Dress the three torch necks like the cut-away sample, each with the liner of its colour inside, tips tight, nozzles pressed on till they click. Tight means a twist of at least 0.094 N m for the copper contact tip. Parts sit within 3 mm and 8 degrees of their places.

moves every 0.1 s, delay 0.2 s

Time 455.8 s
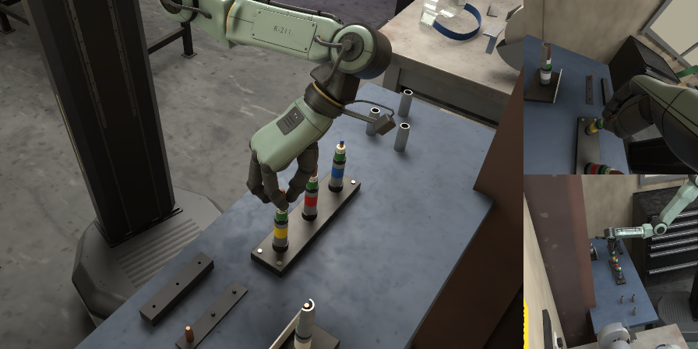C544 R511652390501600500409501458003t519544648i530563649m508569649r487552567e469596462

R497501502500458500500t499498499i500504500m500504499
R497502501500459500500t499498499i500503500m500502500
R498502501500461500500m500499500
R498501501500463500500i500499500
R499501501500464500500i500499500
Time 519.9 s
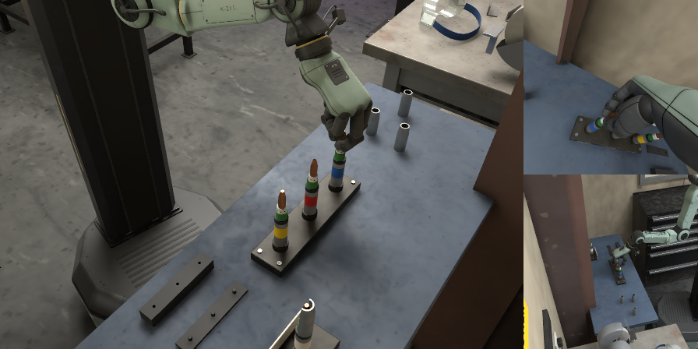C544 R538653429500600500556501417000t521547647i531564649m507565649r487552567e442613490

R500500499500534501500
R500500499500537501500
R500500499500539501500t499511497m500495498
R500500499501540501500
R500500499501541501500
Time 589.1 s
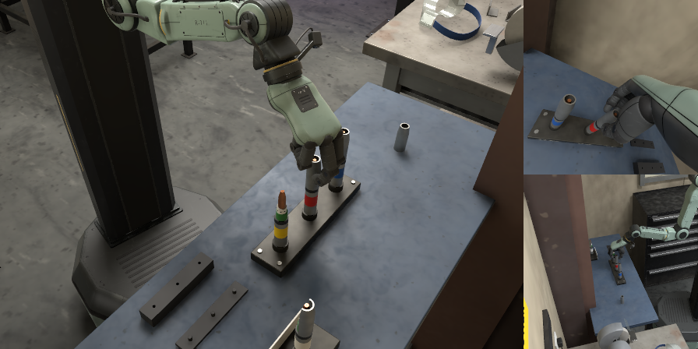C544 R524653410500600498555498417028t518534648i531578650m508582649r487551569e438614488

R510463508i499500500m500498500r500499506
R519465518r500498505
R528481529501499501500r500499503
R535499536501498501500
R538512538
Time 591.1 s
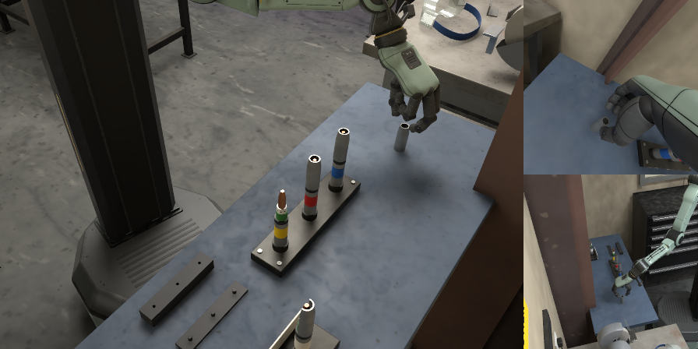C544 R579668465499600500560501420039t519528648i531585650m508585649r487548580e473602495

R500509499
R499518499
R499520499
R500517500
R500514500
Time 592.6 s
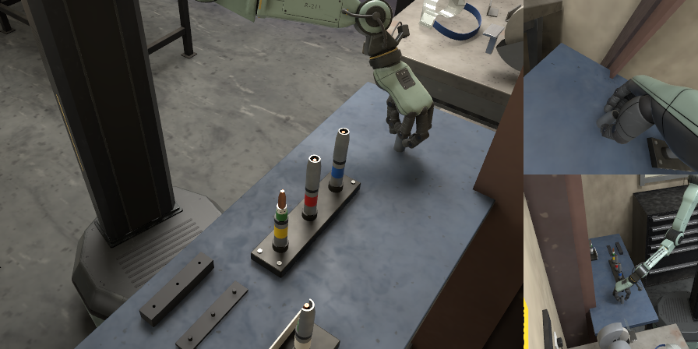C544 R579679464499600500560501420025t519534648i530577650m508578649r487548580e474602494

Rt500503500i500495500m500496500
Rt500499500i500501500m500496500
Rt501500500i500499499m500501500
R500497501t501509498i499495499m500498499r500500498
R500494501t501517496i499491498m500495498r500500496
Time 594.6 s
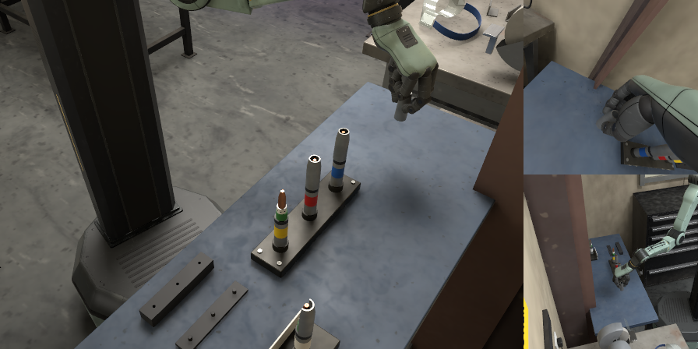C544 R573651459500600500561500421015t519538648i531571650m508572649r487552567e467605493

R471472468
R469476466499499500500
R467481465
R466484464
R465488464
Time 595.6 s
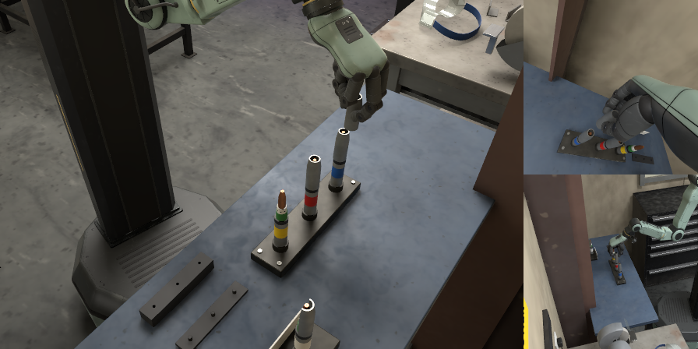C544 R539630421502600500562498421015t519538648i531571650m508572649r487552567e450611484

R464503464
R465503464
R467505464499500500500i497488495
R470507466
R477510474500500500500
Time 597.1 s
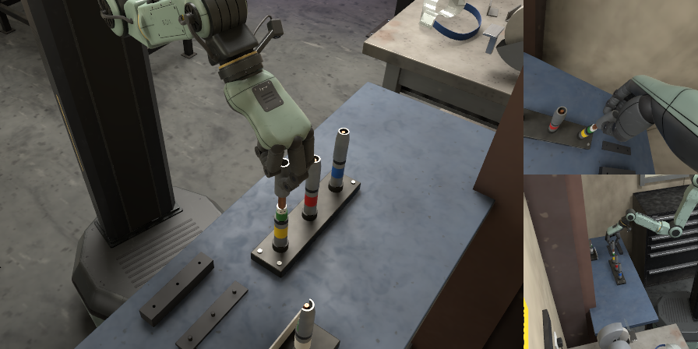C544 R510639391501600498562498422015t519538648i531571650m508572649r487552567e439612478

R500513500
R500508500
R500505500
R500503501
R500503501
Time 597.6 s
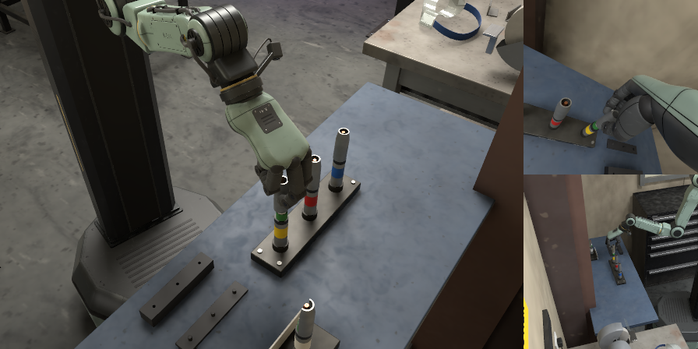C544 R510648391501600498562498422015t519538648i531571650m508572649r487552567e437613480

R499504501
R498505500
R498505499
R499506499
R500506499
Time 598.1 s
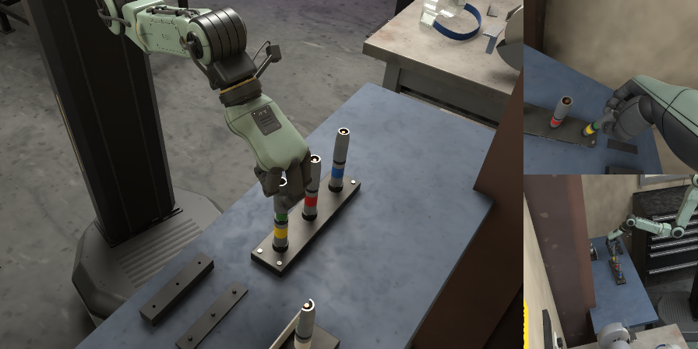C544 R509649391501600498562497422015t519538648i531571650m508572649r487552567e437613480

R501505499
R500507500
R500509500
hold
hold
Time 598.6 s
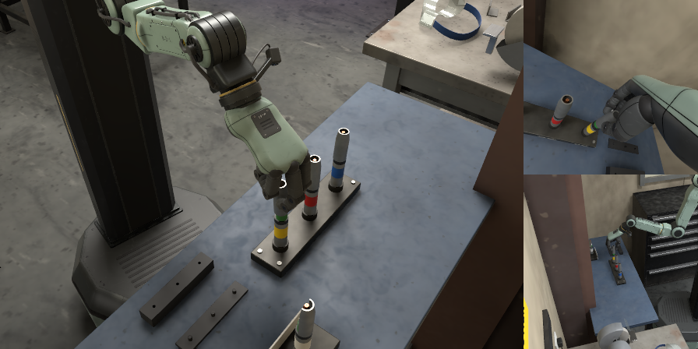C544 R509650391502600497562497422015t519537648i531571649m508571649r487552567e436613480

R500503499
R499498499
R499498499
hold
R500501500
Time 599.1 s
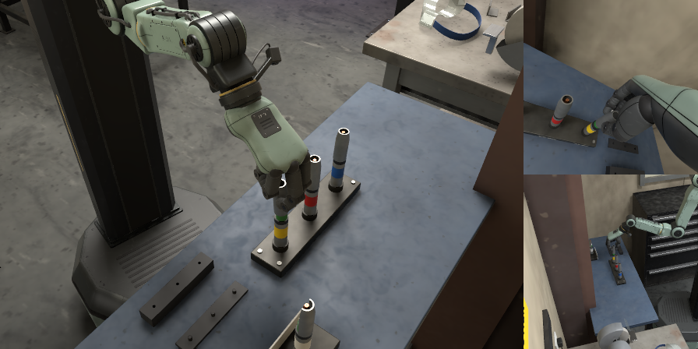C544 R509650391501600498562497422015t519537649i531571649m508571649r487552567e436613481

R501504500
R501504501
R500505501
R499505500
R498505499
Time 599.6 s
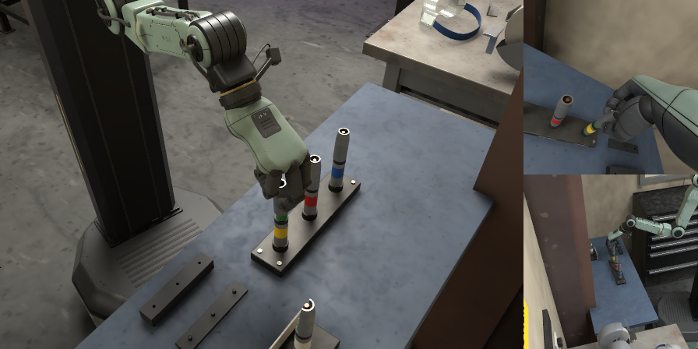C544 R509650391501600497562497422015t519537649i531570649m508571649r487552567e436613481

R498506498
R500505497
R501505499
R501506500
R500507500t503523492m500493497
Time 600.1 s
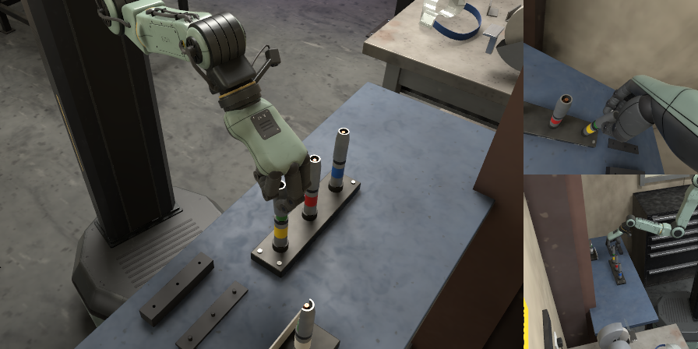C544 R509650391502600498562497422015t519537649i531570649m508571649r487552567e436613480

R500508500
R499508500
hold
hold
R500508500t503526491i497486495m500490496
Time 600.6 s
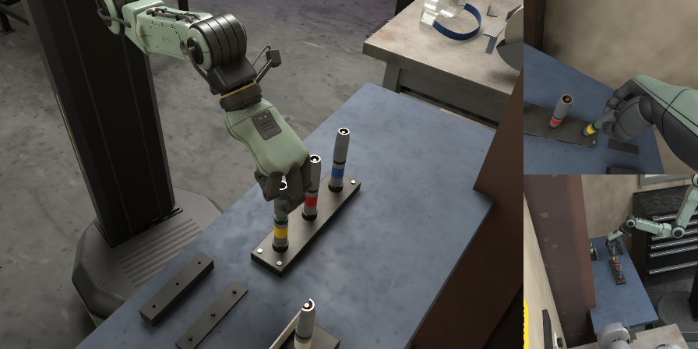C544 R509650391502600497562497422015t520538648i531571649m508572649r487552567e436613480

R500509501t504530488i497484494m500488495
R499513501t504531488i497483494m500487495
R498517501
R499517501m499487494
R499514501
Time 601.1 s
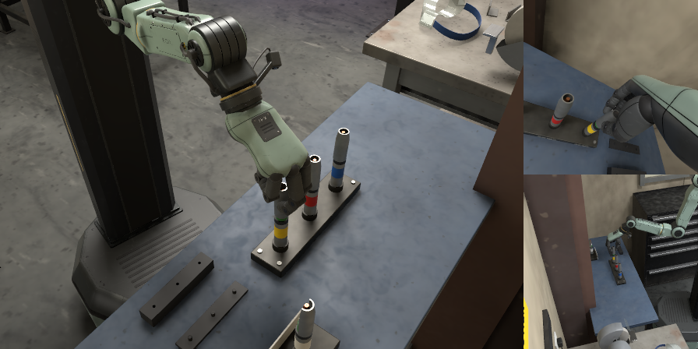C544 R509652391502600497562497422014t520539648i531571650m508572649r487552567e436613481

R499512501
R499513501
hold
hold
R499507500t501516495i498492497m500493497
R499502500t500501500i500500501m500500501
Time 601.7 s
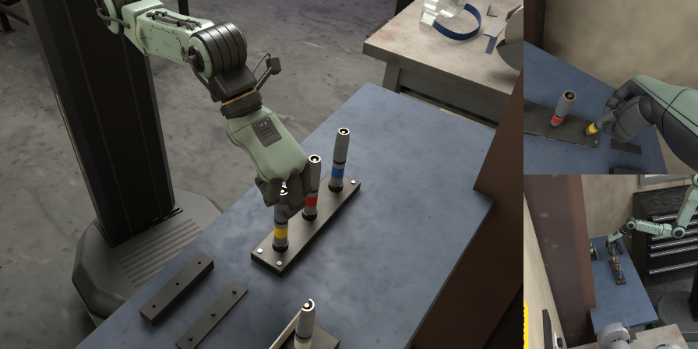C544 R510654391502600497562496422014t520538648i531571650m508571649r487552567e436613481

R499502500t500499500i500501500m500501500
R499502501
R499500501t500500499i500500499m500501499
Rt500499500i500501500
R500498500t500495500i500504500m500504500r500500501
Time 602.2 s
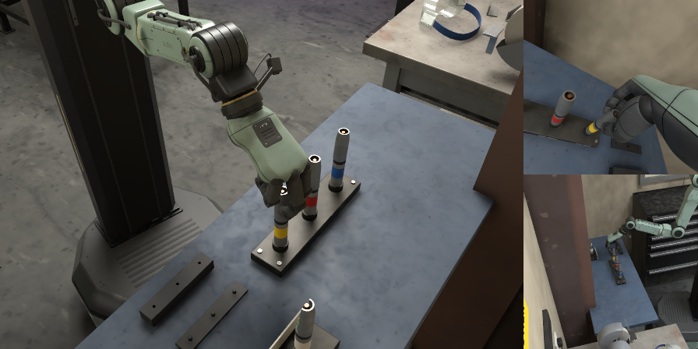C544 R510654391501600498562497422018t520536648i532573650m508573649r487552567e436613481

R500495500t500492500i500510499m500509500r500498505
R499480500t500492500i499513499m500512500r500498506
R499464499i499508500m500508501r500499506
R501453499i499502501m500503501r500499507
R502450500t500499501r500499506
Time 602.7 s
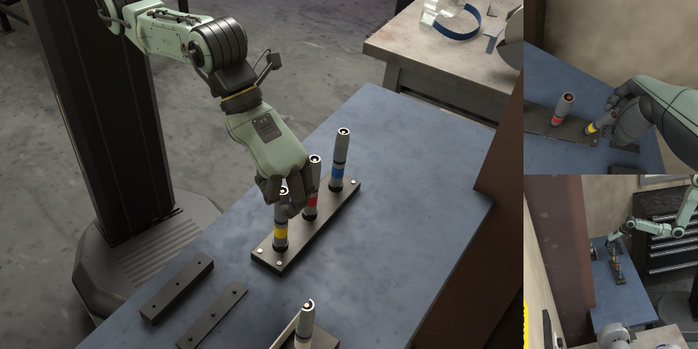C544 R509650391501600498562498422034t520529648i532583649m508582649r487550571e436613481

R501456500i500499500m500499500r500498505
R500465499
R499480499
hold
hold
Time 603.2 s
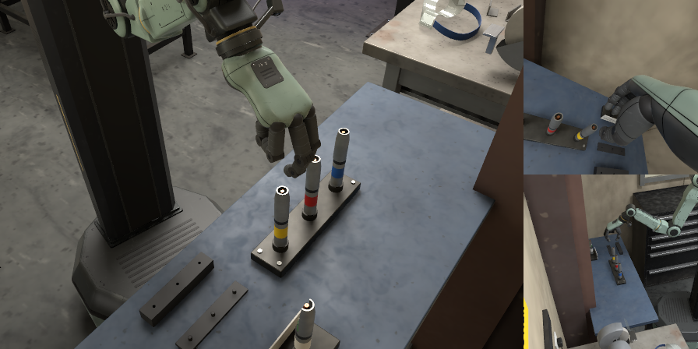C544 R509627391501600497562497422039t519527649i531585650m508585650r487548579e441611474

hold
hold
hold
hold
hold
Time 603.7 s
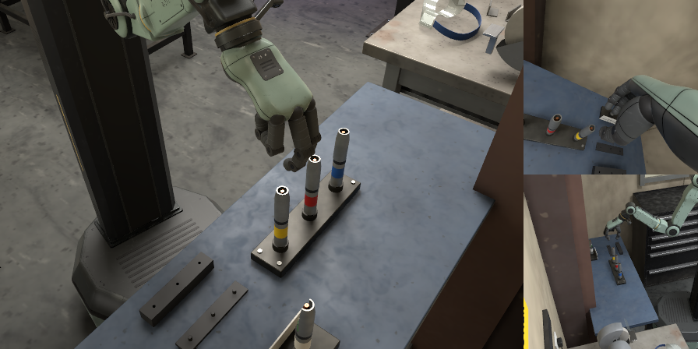C544 R509625391501600498562498422039t519527649i531585650m508585650r487548580e442610473

hold
hold
hold
hold
hold
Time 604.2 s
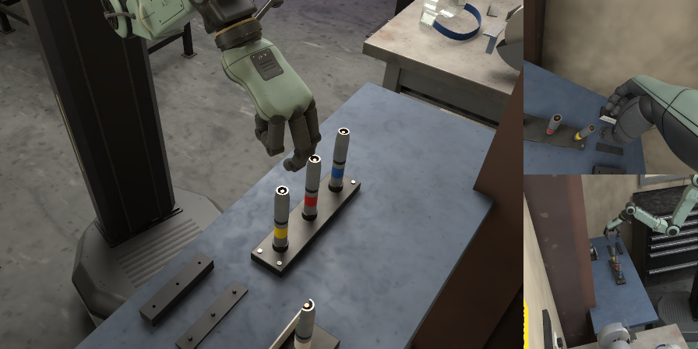C544 R509625391501600498562498422039t519527649i531585650m508585650r487548580e442610473

done
